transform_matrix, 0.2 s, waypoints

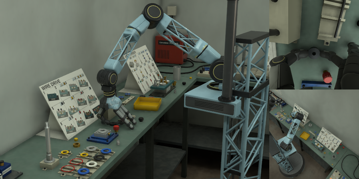R 466 491 4, 0 -15 -99, -95 -31 5, 32, tips 0 -29 157, 30 112 167, 0 26 159, -30 117 163. Base. Camera -812 2098 809, 55 -78 -28, -82 -57 -1
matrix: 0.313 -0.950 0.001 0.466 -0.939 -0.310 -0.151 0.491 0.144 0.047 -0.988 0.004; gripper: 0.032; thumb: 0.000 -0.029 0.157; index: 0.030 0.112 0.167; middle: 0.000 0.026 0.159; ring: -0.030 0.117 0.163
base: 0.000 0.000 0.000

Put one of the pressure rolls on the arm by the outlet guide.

matrix: 0.309 -0.951 0.016 0.467 -0.939 -0.308 -0.155 0.490 0.152 0.033 -0.988 0.000; gripper: 0.019; thumb: 0.000 -0.022 0.155; index: 0.030 0.104 0.172; middle: 0.000 0.015 0.155; ring: -0.030 0.109 0.170
base: 0.000 0.000 0.001
